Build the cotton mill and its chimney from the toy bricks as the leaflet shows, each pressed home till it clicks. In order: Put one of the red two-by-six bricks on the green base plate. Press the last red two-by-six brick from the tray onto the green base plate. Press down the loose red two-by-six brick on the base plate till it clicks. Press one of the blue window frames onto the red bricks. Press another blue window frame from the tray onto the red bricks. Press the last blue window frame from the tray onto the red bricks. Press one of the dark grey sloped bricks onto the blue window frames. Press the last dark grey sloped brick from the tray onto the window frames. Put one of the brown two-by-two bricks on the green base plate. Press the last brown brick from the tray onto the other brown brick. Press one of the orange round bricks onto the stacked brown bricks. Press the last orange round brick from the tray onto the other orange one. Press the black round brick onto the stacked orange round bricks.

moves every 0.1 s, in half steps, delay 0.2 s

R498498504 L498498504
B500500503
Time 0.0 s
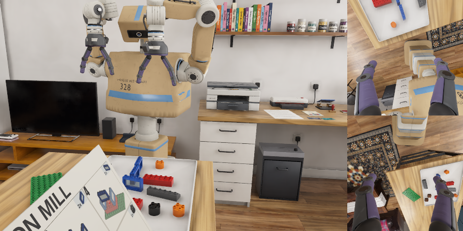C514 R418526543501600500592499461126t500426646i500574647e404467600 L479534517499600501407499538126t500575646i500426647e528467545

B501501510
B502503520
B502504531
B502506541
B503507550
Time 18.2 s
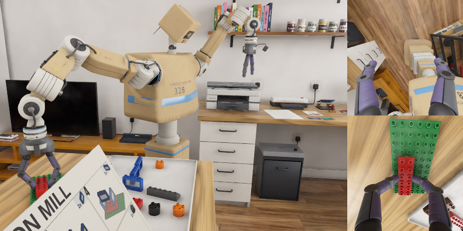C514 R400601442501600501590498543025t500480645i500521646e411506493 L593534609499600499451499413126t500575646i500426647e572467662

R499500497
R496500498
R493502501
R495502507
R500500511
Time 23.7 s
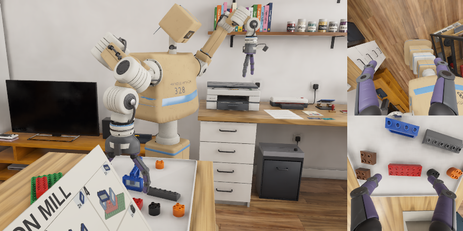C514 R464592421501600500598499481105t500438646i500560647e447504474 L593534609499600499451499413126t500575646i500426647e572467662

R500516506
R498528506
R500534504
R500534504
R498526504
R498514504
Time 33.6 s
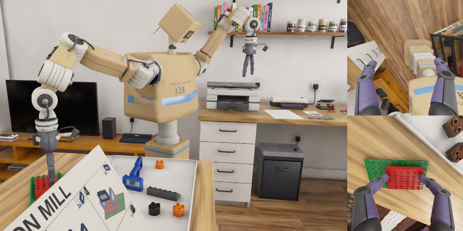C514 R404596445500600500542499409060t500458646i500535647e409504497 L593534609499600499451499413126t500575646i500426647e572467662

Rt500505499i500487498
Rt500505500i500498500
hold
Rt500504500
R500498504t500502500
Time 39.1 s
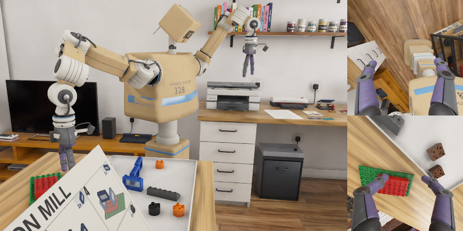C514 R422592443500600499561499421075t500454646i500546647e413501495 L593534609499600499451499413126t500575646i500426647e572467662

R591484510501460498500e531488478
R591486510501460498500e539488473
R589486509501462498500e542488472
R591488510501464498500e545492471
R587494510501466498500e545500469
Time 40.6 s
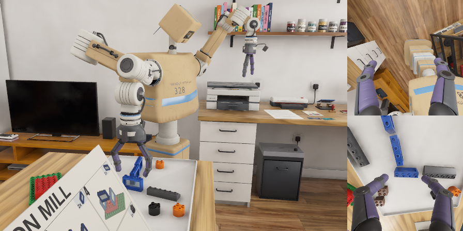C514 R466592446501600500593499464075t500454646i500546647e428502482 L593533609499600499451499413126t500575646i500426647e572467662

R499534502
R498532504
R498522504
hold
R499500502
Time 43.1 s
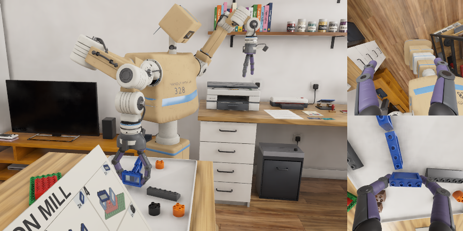C514 R466596446501600500593499464057t500464646i500537646e428503482 L593534609499600499451499413126t500575646i500426647e572467662

R497472501e508476506
hold
hold
hold
R480496507
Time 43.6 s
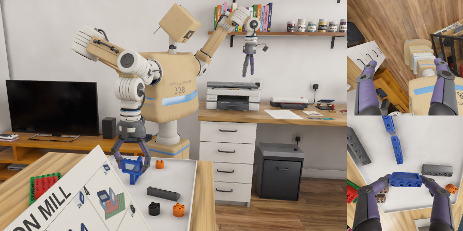C514 R466589446501600500593499464057t500464646i500537646e429499483 L593534609499600499451499413126t500575646i500426647e572467662

R459496509500498500500
R436496508500494500500
R420498510500490500500
R416498511500480500500
R416496511499470502500
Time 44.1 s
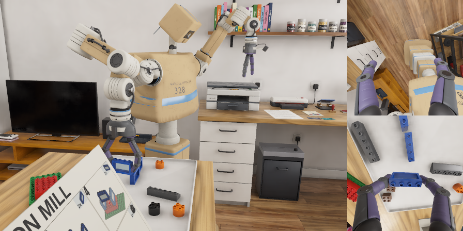C514 R454589447501600500595499468057t500464646i500537646e423496489 L593534609499600499451499413126t500575646i500426647e572467662

R414496510499464502500
R416496511500464500500
R416496511500464500500
R415496512499464502500
R417496511499464502500
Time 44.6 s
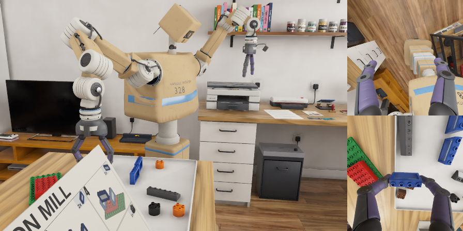C514 R432589449501600501600499497057t500464646i500537646e416491498 L593534609499600499451499413126t500575646i500426647e572467662

R417496511500464500500
R416496511500462500500
R416500511499464502500
R418504509499468502500
R424508510500472500500
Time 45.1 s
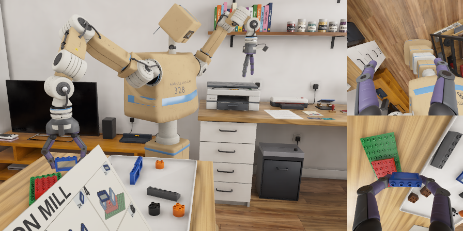C514 R411589452501600501595499530057t500464646i500537646e414489502 L593534609499600499451499413126t500575646i500426647e572467662

R443514507500484500500
R463520506497492501500
R483518504
R494514504499500502500
hold
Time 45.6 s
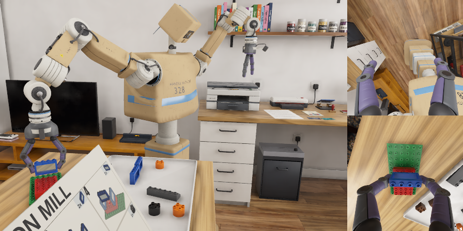C514 R399594453501600501590499543057t500464646i500537646e411492502 L593534609499600499451499413126t500575646i500426647e572467662

hold
hold
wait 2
R499504502
R497510501
hold
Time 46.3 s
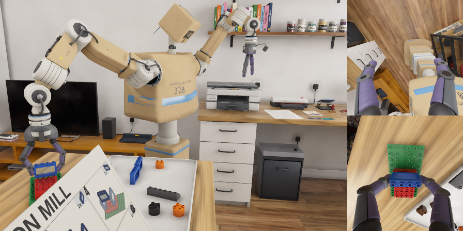C514 R398595453500600501590499543057t500464646i500537646e411493502 L593534609499600499451499413126t500575646i500426647e572467662

R498500504
R502500505
R504500502
R503500497
R500500494
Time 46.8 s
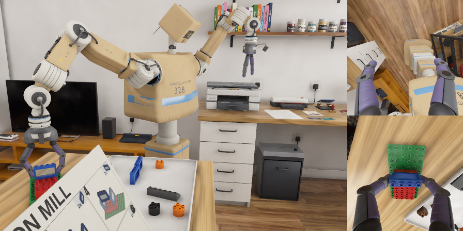C514 R398597453501600501590499543057t500464646i500537646e411494501 L593534609499600499451499413126t500575646i500426647e572467662

R495502496
R490500502
R494500510
R498500514
R504500510
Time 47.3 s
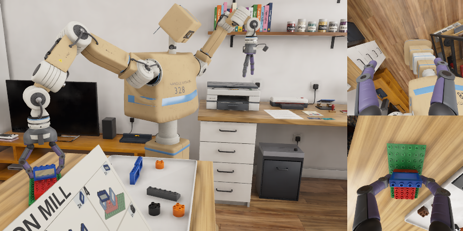C514 R398597452501600501590499543057t500464646i500537646e411495501 L593534609499600499451499413126t500575646i500426647e572467662

R507502503
R504506500
R500510500
R498512499
R498514499
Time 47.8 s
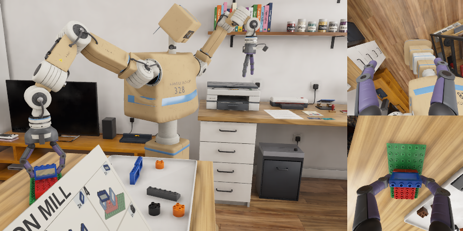C514 R398597453500600501591499543057t500464646i500537646e411495501 L593534609499600499451499413126t500575646i500426647e572467662

hold
hold
R500504500
R500498500
R500498500
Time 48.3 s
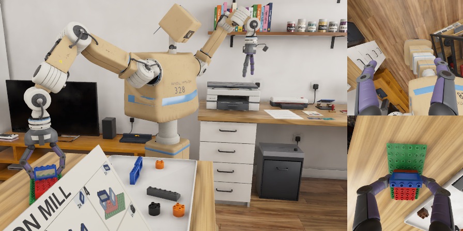C514 R398598453501600501591499543057t500464645i500538646e411495500 L593534610499600499451499413126t500575646i500426647e572467661

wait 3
R499498502t500513498i500479496
R499496502t500501500i500500501
Rt500498500i500502500
R498492504t500496500i500504500
R498478504t500491500i500507500
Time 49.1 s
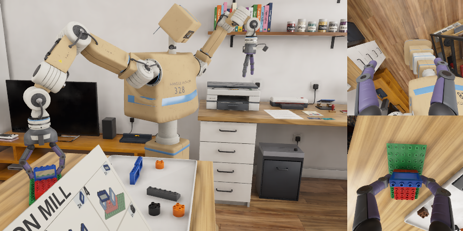C514 R398597453501600501590499543060t500463646i500540647e411495501 L593534609499600499451499413126t500575646i500426647e572467662

R501460503500502500500t500491500i500508500
R507438503500504500500t500494500i500504500
R516420504500506500500
R544426508500514500500i500499500
R577444512501522498500
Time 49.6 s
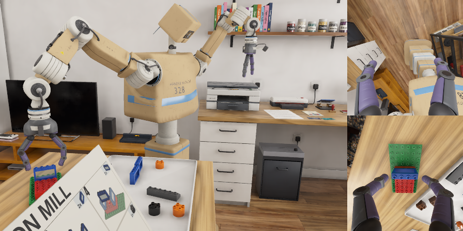C514 R400586453500600501592499540076t500454646i500547647e414488504 L593534609499600499451499413126t500575646i500426647e572467662

R598464514501526498500
R606482516501526498500
R608498516500526500500
R608504516501528498500
R607508518501528498500
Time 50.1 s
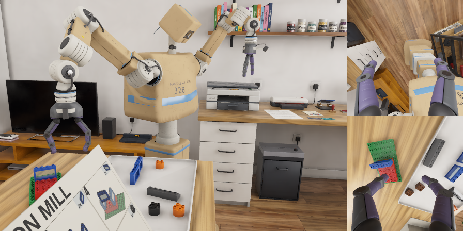C514 R424578455500600500598500520076t500454646i500546647e416482508 L593534609499600499451499413126t500575646i500426647e572467662

R605510518501526498500
R608512516501526498500e522510462
R608514516501526498500e529512456
R602516516501524498500
R589518515499520497500
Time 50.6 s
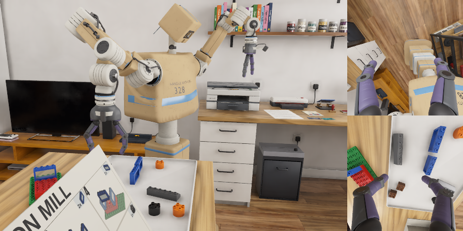C514 R451582459500600501600500496076t500454646i500546647e421484500 L593534609499600499451499413126t500575646i500426647e572467662

R564522511499512497500
R540524508
R517520505
R505514504
hold
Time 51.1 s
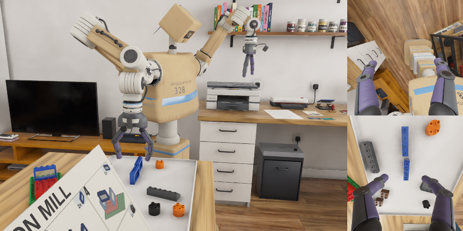C514 R466588461501600500599499486076t500454646i500546647e427489491 L593534609499600499451499413126t500575646i500426647e572467662

hold
hold
R501510503t500511500i500488500
R501522503
R499530502t500512500i500488500
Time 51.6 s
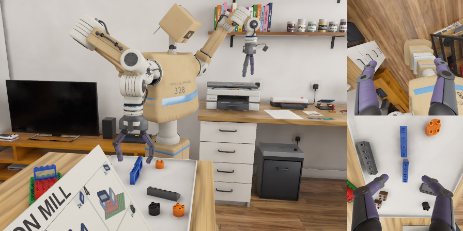C514 R466590461501600500599499486073t500455646i500544647e427490490 L593534609499600499451499413126t500575646i500426647e572467662

R499532502t500512500i500488500
R499528502t500511500i500488500
R499518502t500503500i500494499
R499508502t500511497i500482495
Rt500504499i500494498
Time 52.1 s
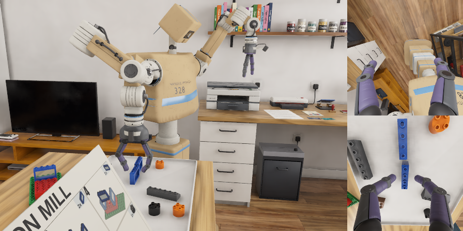C514 R466598461501600501599499486037t500473646i500526647e427495486 L593534609499600499451499413126t500575646i500426647e572467662

Rt500512497i500485496
Rt500500501i500500501
Rt500501502i500500503
Rt500500502i500502503
Rt500502501i500499502
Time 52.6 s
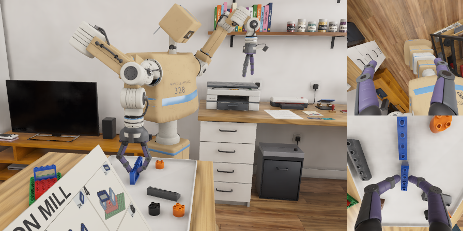C514 R466598461501600500599499486019t500480645i500516645e427496486 L593534609499600499451499413126t500575646i500426647e572467662

Rt500504500i500496500
Rt500505500i500495500
Ri500495500
Rt500505500i500498500
Rt500508497i500488495
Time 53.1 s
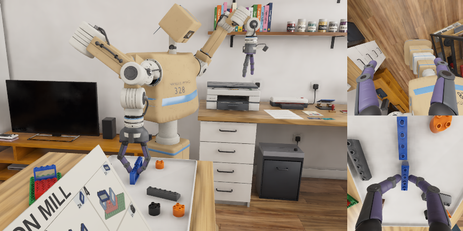C514 R466598461501600500599499486013t500484646i500514647e427496486 L593534609499600499451499413126t500575646i500426647e572467662

Rt500516492i500475487
Rt500523487i500465478
R498496504t500522488i500466479
R498484504t500522489i500466480
R499470502
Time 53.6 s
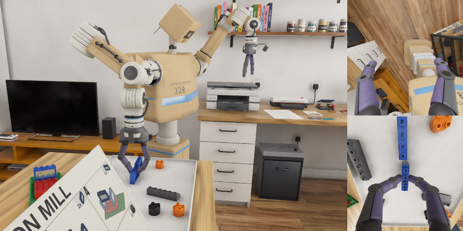C514 R466598461501600500599499486009t500487645i500513646e427496486 L593534609499600499451499413126t500575646i500426647e572467662

R501456503
R500448504
R498448504
R499456502
R499476502
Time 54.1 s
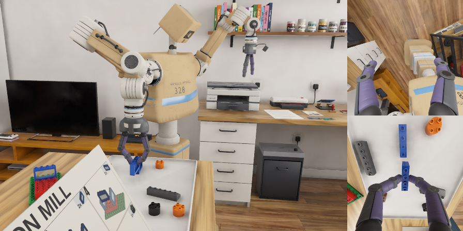C514 R466588461501600500599499486009t500487645i500513646e426490490 L593534609499600499451499413126t500575646i500426647e572467662

hold
hold
R481496494
R460494486
R440494477500506500500
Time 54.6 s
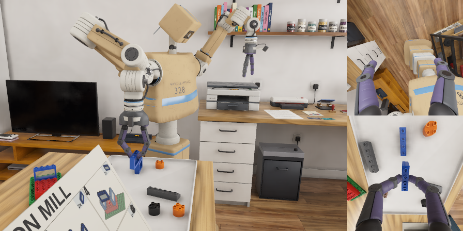C514 R465585460501600500599499487009t500487645i500513646e426488492 L593534609499600499451499413126t500575646i500426647e572467662

R429496473500514500500
R427498472500526500500
R433496474497534501500
R438496477497536501500
R438496477497538501500
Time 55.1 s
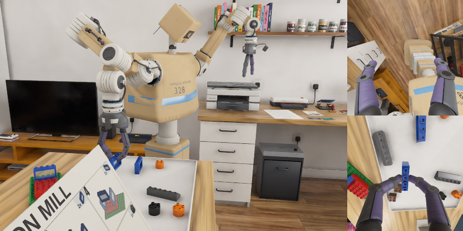C514 R448585453502600500596498471009t500487645i500513646e421488496 L593533609499600499451499413126t500575646i500426647e572467662

R438498477499538502500
R438496477500538500500
R438498477498538499500
R439498475497536501500
R439498475497536501500
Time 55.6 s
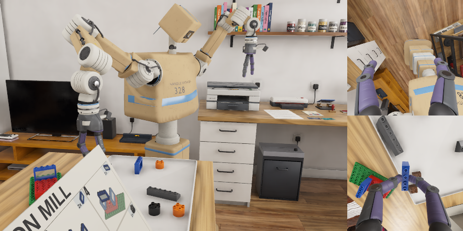C514 R432585446502600499580498440009t500487645i500513646e417490497 L593534609499600499451499413126t500575646i500426647e572467662

R440498477500538500500
R439498479498538499500
R437500478497536501500
R436502476497534501500
R438506477500532500500
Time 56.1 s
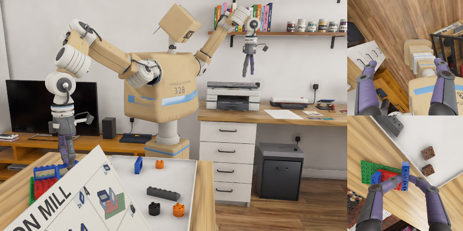C514 R416585440502600498556497417009t500487645i500513646e416494495 L593534609499600499451499413126t500575646i500426647e572467662

R451514482500520500500
R464520487
R481520494497502501500
R494512500
R501504503
